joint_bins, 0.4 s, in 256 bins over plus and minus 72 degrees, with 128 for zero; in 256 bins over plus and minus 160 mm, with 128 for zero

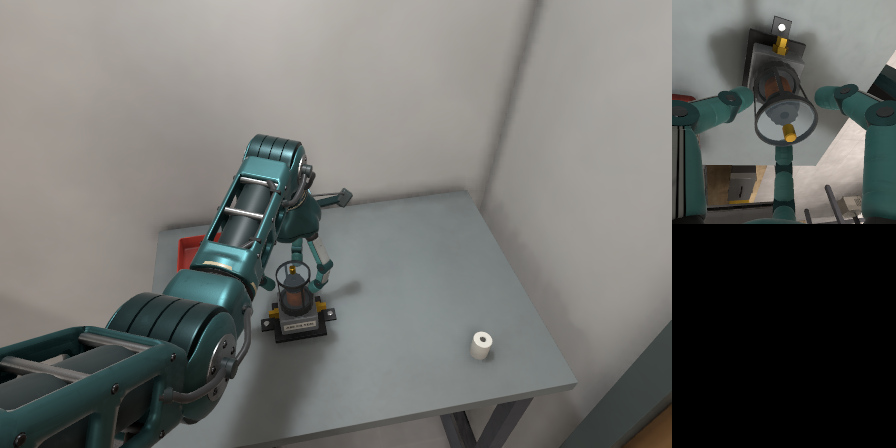R joints 41 37 59 5 -68 170, 474 -342 128, -17 10 -98, -83 52 19, 62, tips 0 -39 152, 34 20 152, -34 20 153. Torso joints 843. Base. Camera 21 -185 716, 63 -33 -71, -47 -88 -1

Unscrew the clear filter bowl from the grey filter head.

128 127 129 129 128 127 60 128 146 122 106 115 118 150 115 119 128 128 128 128
